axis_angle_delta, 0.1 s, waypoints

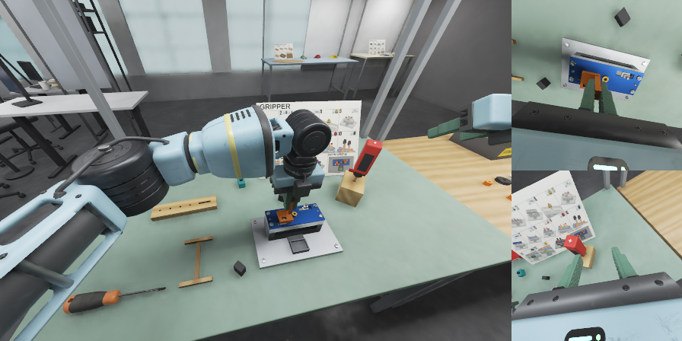R 522 -422 313, 71 -11 -70, -15 -99 0, 54. L 478 -91 129, 0 1 -100, 18 -98 -1, 9. Base. Head 0 40. Camera 190 0 489, 76 0 -64, 0 -100 0

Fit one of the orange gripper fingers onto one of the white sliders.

right position: 0.0 0.0 0.0
left position: 0.0 -0.3 -0.3; rotation: -0.63 0.77 0.10 0.3; gripper: 0.0
base: 0.0 0.0 0.0
head: 0.1 0.1
